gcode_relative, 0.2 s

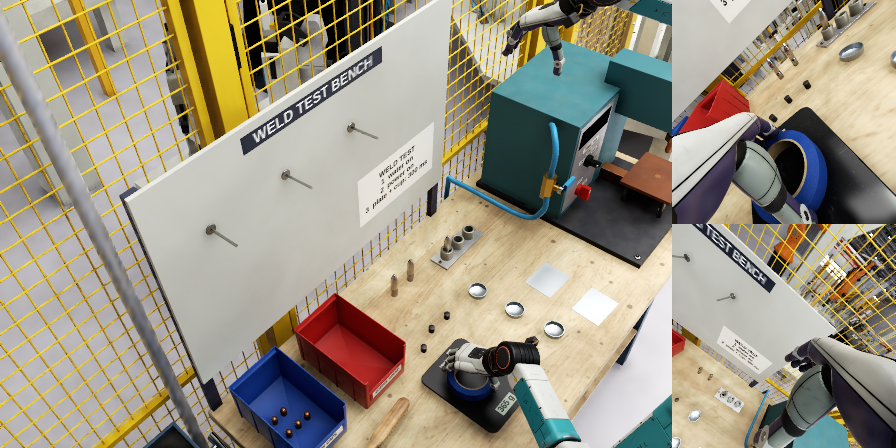R 600 -143 1597, 0 0 -100, 100 0 0, 93, tips 15 -10 122, 21 103 119, 4 105 123, -13 105 119, -28 101 98. L 466 165 937, 0 0 -100, -100 0 0, 93, tips 17 13 121, 22 -105 118, 3 -105 122, -13 -103 119, -28 -98 100. Camera 63 929 2334, 51 -47 -72, -73 -68 -7

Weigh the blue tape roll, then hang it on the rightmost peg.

T2 G91 G1 X0.0 Y0.0 Z0.0 A0.0 B0.0 C0.0 S87.6
T2 M100 (thumb) -0.5 -1.3 0.5
T2 M100 (index) 0.0 1.1 0.1
T2 M100 (middle) 0.6 1.0 -0.1
T2 M100 (ring) 0.8 1.6 0.4
